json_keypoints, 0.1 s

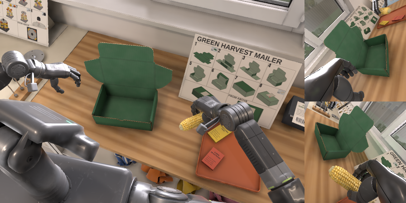R 416 -283 928, 9 7 -99, 76 64 11, 34, tips 15 20 125, 21 69 125, 4 69 125, -13 69 122, -28 66 109. L 443 238 952, 6 -6 -100, -65 75 -9, 50, tips 15 -14 124, 21 -80 126, 4 -79 125, -13 -80 121, -28 -82 110. Base. Camera -73 -234 1728, 55 14 -83, 21 -98 -3
{"right": {"points": [406.1, -290.8, 1047.5, 395.8, -299.9, 925.3, 437.1, -265.3, 931.2], "thumb": [15.4, 20.2, 124.5], "index": [20.8, 69.4, 125.5], "middle": [4.4, 69.5, 125.2], "ring": [-12.7, 68.9, 121.9], "little": [-27.6, 66.1, 109.1]}, "left": {"points": [435.5, 245.7, 1071.5, 419.9, 264.4, 948.9, 465.8, 211.7, 955.1], "thumb": [14.8, -14.2, 124.4], "index": [20.9, -79.5, 125.5], "middle": [4.1, -79.3, 125.5], "ring": [-12.5, -79.8, 121.4], "little": [-27.8, -82.2, 109.7]}, "base": [0.0, 0.0, 0.000]}

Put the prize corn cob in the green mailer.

{"right": {"points": [417.8, -252.9, 1047.3, 415.5, -254.4, 925.7, 449.5, -234.8, 931.3], "thumb": [15.1, 42.5, 119.4], "index": [21.0, 57.1, 122.3], "middle": [3.9, 64.2, 123.9], "ring": [-12.4, 65.3, 121.0], "little": [-27.6, 65.9, 109.1]}, "left": {"points": [435.6, 246.0, 1071.2, 419.9, 264.6, 948.6, 465.9, 211.8, 954.8], "thumb": [14.7, -14.3, 124.4], "middle": [4.1, -79.5, 125.5], "little": [-28.2, -82.0, 109.5]}, "base": [0.1, 0.1, 0.001]}
